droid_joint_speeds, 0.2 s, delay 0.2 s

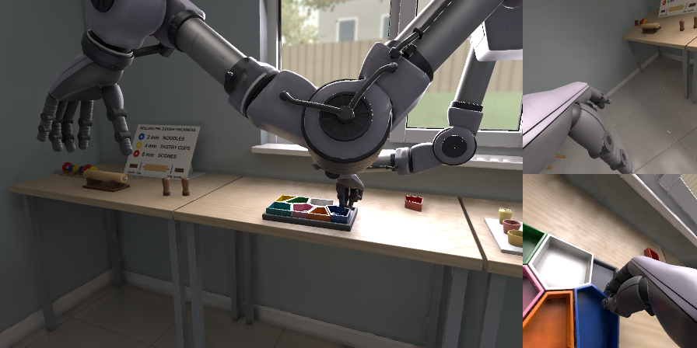R joints 3 -4 78 -33 -90 105, 386 -330 43, 0 11 -99, -22 -97 -11, 0, tips 15 41 124, 21 55 125, 5 54 125, -12 43 56, -28 40 51. L joints 30 27 96 27 -89 3, 592 425 352, 0 0 -100, -100 0 0, 96, tips 15 12 123, 26 -105 124, 5 -106 125, -16 -106 122, -40 -102 103. Torso joints 677. Base. Camera 119 773 429, 46 -86 -23, -88 -47 -1

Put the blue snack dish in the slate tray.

[0.00, 0.00, 0.00, 0.00, 0.00, 0.00, 1.00, 0.000, 0.000, 0.000, 0.000, 0.000, 0.000, 0.000, 0.000, 0.000, 0.000, 0.000, 0.000, 0.000, 0.000, 0.000, 0.00, 0.00, 0.00, 0.00, 0.00, 0.00, 0.00, 0.000, 0.000, 0.000, 0.000, 0.000, 0.000, 0.000, 0.000, 0.000, 0.000, 0.000, 0.000, 0.000, 0.000, 0.000, 0.000, 0.000, 0.000, 0.00]
